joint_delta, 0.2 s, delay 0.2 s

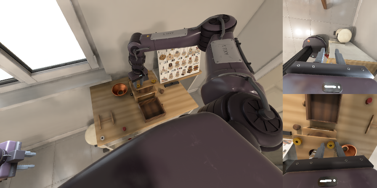R joints 99 49 -112 97 -74 4 137, 490 -258 177, -1 0 -100, -1 100 0, 35. L joints 120 79 -127 124 -81 0 33, 365 340 212, 1 0 -100, 98 -17 1, 35. Torso joints 863. Base. Head -33 56. Camera 116 -38 712, 47 -30 -83, -54 -84 0

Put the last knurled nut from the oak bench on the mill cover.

R636543413558492561440500 L500500500501501499502500 B500500500
